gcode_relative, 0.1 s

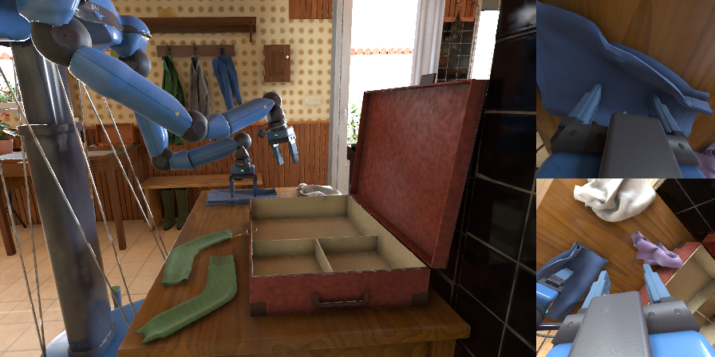R 634 135 178, 26 0 -97, 74 -64 20, 60. L 459 233 20, -1 -1 -100, 100 1 -1, 84. Base. Camera 503 -972 388, 5 97 -24, 100 -6 -2

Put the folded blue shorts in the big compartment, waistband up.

T2 G91 G1 X0.1 Y0.0 Z-1.1
